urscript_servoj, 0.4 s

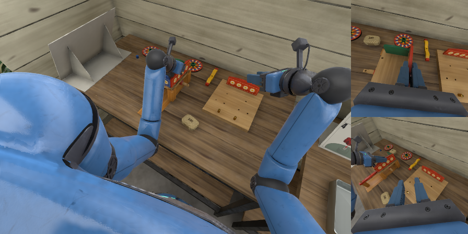R joints -15 38 121 29 -107 168, 585 28 274, 53 63 -57, 77 -64 0, 28. L joints 19 24 119 15 -94 168, 632 345 151, 77 -1 -64, -1 -100 0, 11. Torso joints 518. Base. Head 32 55. Camera 91 38 633, 49 30 -82, 53 -85 0
servoj([-0.2636, 0.6647, 2.1114, 0.5105, -1.8718, 2.9243]) # right
rq_move(179) # right
servoj([0.3298, 0.4161, 2.0726, 0.2574, -1.6411, 2.9362]) # left
rq_move(225) # left
set_torso([0.518])
set_base([0.000, 0.000, 0.0000])
set_head([0.5577, 0.9616])

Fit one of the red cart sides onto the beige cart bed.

servoj([0.3300, 0.3974, 2.0655, 0.2585, -1.6184, 2.9297]) # left
rq_move(255) # left
set_base([0.000, 0.000, -0.0002])
set_head([0.5565, 0.9612])
